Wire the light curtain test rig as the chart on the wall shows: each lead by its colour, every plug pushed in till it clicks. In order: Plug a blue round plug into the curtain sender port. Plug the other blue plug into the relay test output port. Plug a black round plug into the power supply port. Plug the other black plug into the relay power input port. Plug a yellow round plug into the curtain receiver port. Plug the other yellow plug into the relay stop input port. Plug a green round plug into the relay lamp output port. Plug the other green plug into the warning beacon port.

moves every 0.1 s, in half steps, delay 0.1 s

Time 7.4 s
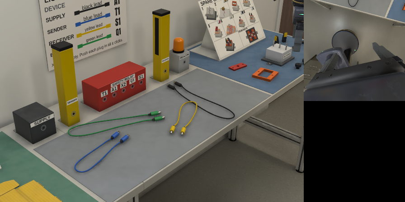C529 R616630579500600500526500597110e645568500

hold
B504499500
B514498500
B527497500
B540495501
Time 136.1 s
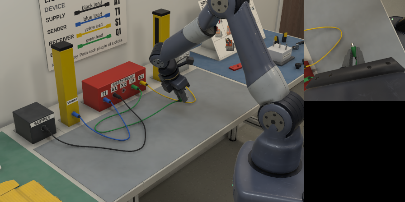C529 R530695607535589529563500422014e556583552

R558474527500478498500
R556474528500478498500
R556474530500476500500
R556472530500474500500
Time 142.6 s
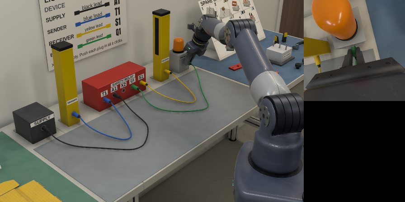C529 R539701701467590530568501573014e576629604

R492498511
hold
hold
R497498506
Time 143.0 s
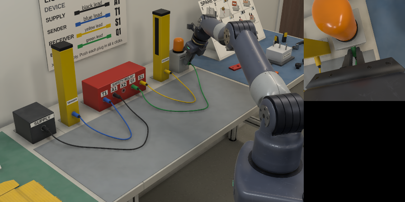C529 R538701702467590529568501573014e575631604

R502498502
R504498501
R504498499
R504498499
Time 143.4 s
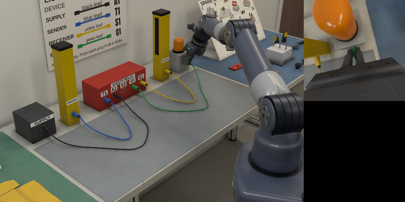C529 R538701702467589530568500573014e575629604

hold
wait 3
R505498497
R507496497
hold
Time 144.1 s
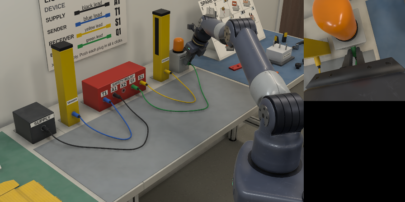C529 R538701702467589531568500573014e576629603

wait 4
R500498498500500500500
hold
hold
hold
R502498498500500500517
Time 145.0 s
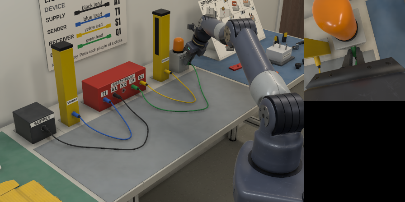C529 R538701702466589531568500573014e576629603

hold
hold
hold
hold
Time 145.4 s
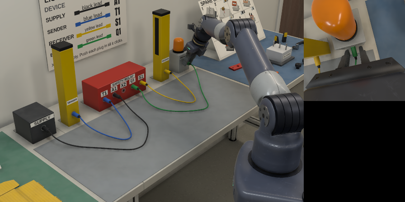C529 R539701702466589531568500573031e576629603

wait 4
R499496496500502500500
hold
hold
hold
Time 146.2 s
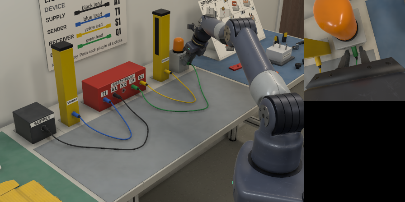C529 R538701701467589531569500573031e575628603

R509486494
R517472485
R524458478
R528452470
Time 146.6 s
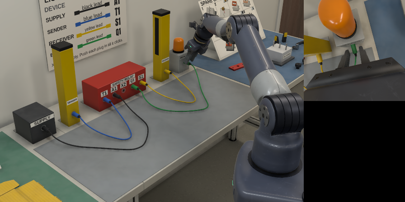C529 R541698699467589531569500573031e576625602

R536446460
R539444452
R538446448
R536446446500500500510
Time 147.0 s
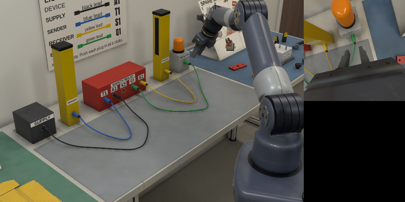C529 R548686691467589531569500573031e581610595

R534448445
R535448441500500500519
R533452439
R531452439498500500515
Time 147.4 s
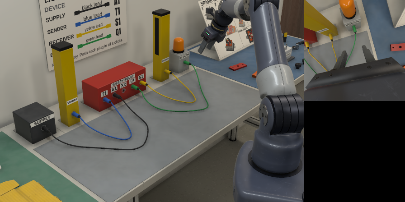C529 R555677681466589532569500573050e585595583

R530456434
R529460430500500498516
R527464430
R525468429498500500515
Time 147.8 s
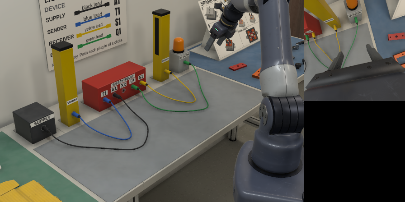C529 R562667667467589532569500572073e589584570

R528470426
R528472422500500500515
R527476419
R524482423498500500513
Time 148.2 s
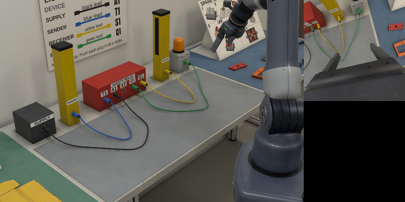C529 R568661650467589532569500572097e592575554

R521486431
R516490444
R513494460
R509496471
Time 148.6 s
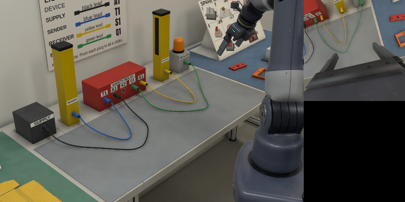C529 R573657635467589532569500572110e594571540

R503498484
hold
hold
hold
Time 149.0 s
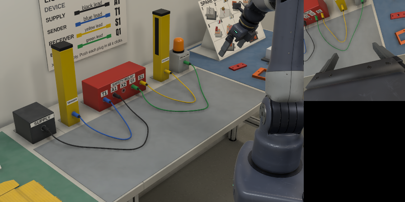C529 R573657632467589531569500572110e594570537

R500500498
hold
hold
hold
hold
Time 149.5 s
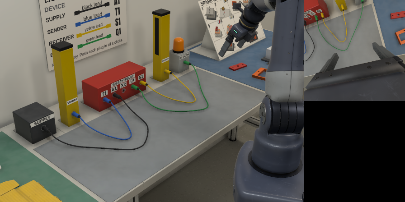C529 R573657632467589531569500572110e594570537

hold
hold
hold
hold
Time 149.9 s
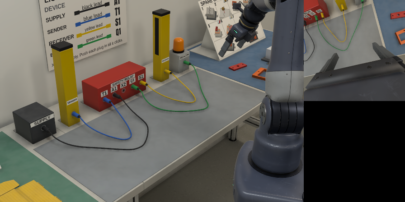C529 R573657632467589531569500572110e594570537

hold
hold
hold
hold
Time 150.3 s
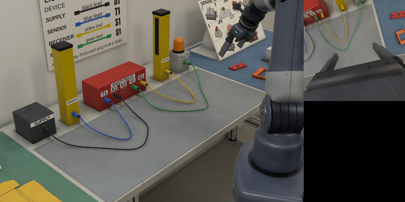C529 R573657632467589531569500572110e594570537

done
